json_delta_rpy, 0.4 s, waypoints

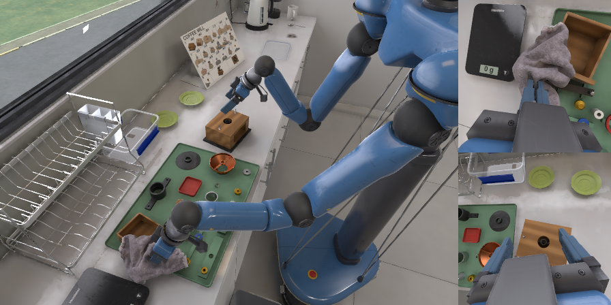R 537 -232 1047, 61 -8 -79, -14 -99 0, 94. L 714 376 930, 45 9 -89, -26 -94 -23, 8. Base. Camera 498 728 1737, 2 -70 -71, -100 -4 1

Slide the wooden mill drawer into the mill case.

{"right": {"position": {"x": -0.2, "y": -0.6, "z": 0.0}, "rotation": {"roll": 0.1, "pitch": 0.0, "yaw": 0.0}}, "left": {"position": {"x": 19.9, "y": -60.2, "z": 1.3}, "rotation": {"roll": -0.3, "pitch": -0.4, "yaw": -4.7}}, "base": {"forward": 6.8, "left": 3.0, "turn_left": 4.1}}
